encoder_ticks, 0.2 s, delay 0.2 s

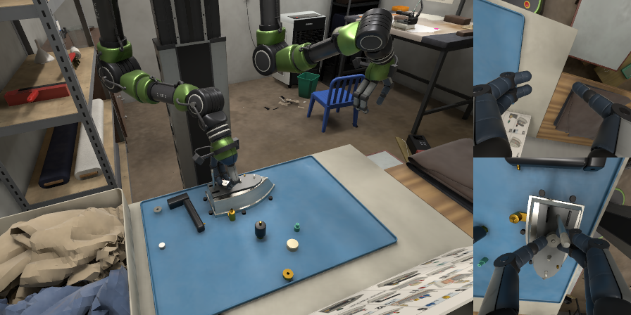R joints -34 -16 109 -15 -56 -156, 379 -47 879, 0 0 -100, -97 -25 0, 12, tips 0 -15 144, 12 14 145, -12 14 145. L joints 23 -3 121 -41 -105 -117, 380 421 1018, 0 0 -100, -20 98 0, 60, tips 0 39 137, 12 -38 138, -12 -38 138. Torso joints 749. Base. Camera 975 -219 1419, -76 26 -59, 36 93 -4
1662,1867,3292,1880,1409,271,12,0,-15,144,12,14,145,-12,14,145,2307,2016,3423,1586,858,722,60,0,39,137,12,-38,138,-12,-38,138,749,0,0,2048

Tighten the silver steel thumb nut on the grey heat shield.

1646,1872,3290,1824,1382,364,0,0,4,135,12,-1,139,-12,0,139,2307,2016,3424,1587,859,722,60,0,39,137,12,-37,138,-12,-37,138,749,0,0,2048
